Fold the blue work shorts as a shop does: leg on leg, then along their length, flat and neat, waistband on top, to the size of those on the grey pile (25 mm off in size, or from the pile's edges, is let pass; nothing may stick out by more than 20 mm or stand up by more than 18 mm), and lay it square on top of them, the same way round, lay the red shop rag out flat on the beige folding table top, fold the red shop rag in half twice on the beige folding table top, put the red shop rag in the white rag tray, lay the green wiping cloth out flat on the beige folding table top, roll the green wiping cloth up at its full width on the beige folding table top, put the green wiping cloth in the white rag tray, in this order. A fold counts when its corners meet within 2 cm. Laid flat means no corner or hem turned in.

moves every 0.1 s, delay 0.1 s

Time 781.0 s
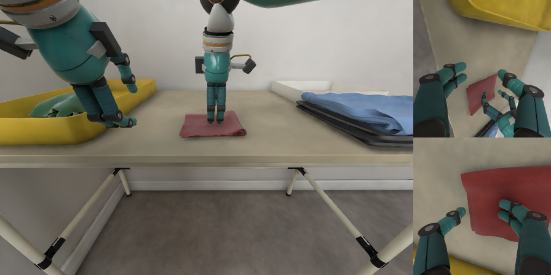C529 R508533349499595530500530405059t500461645i512538646m488538646e577471304 L466520319500577564500436577056t500537646i512464647m488464647e400512277 E500529

R500501497
R500502495
R500502493
R501502492i500502501m500502501
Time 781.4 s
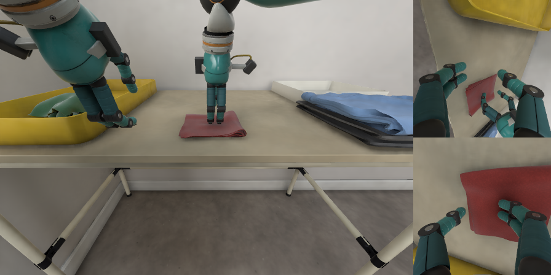C529 R508534347499595530500530405058t500461645i512537646m488537646e578471304 L466520319500577564500436577056t500537646i512464647m488464647e400512277 E500529

R501502492i500503501
R500503492m500503501
R500503492i500504501m500504501
R501503491m500505501
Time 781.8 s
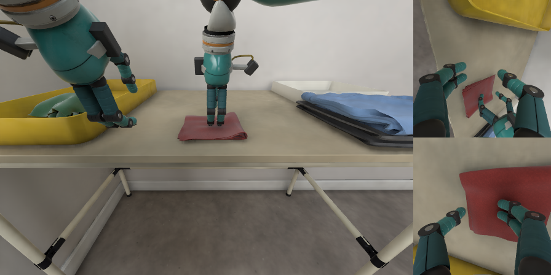C529 R508534344499595531500531405057t500461645i512536646m488535647e579471304 L466520319500577564500436577056t500537646i512464647m488464647e400512277 E500529

R501504491i500505500
R501504491i500506500m500506500
R501504491
R500504491i500507501m500507500
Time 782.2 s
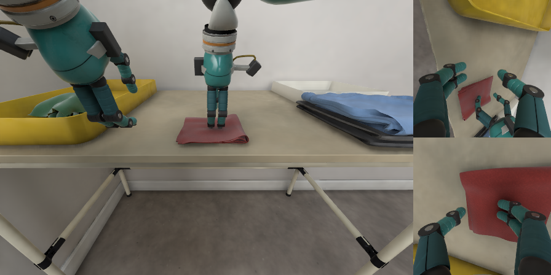C529 R508534340499595530500530405057t500461645i512536646m488535646e580472303 L466520319500577564500436577056t500537646i512464647m488464647e400512277 E500529

R500504492m500508501
R501503493i500507501
R501504495i500507501
Ri500507501m500507501
